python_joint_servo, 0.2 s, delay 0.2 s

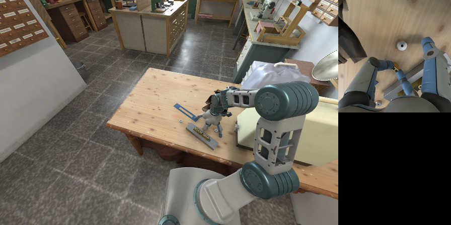R joints 59 -81 26 116 0 38 -124, 472 -12 27, 0 0 -100, -82 57 0, 14, tips 0 -16 156, 98 0 156, 0 17 156, -98 0 156. Torso joints 541. Camera 14 175 726, 60 10 -79, 17 -99 0
arm.servo_j([1.029, -1.409, 0.452, 2.029, 0.001, 0.659, -2.159])
arm.gripper.move(0.014)
arm.move_thumb(0.000, -0.016, 0.156)
arm.move_index(0.098, 0.000, 0.156)
arm.move_middle(0.000, 0.017, 0.156)
arm.move_ring(-0.098, 0.000, 0.156)
torso.move(0.541)

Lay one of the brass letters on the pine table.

arm.servo_j([1.034, -1.428, 0.354, 2.055, 0.001, 0.731, -2.146])
arm.gripper.move(0.020)
arm.move_thumb(0.000, -0.019, 0.156)
arm.move_index(0.102, 0.000, 0.154)
arm.move_middle(0.000, 0.020, 0.156)
arm.move_ring(-0.102, 0.000, 0.154)
